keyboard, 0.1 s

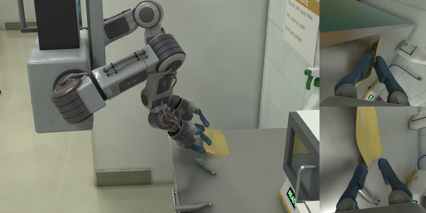R 130 732 1330, 75 63 22, 63 -77 5, 20. L 144 738 1479, 79 61 -7, 62 -79 5, 2. Base. Camera 773, 0 41 91, 100 1 0

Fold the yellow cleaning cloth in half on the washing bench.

R> d1 r10 s10 i1 q1 j4 z7 L> r2 s3 i3 e1 z2
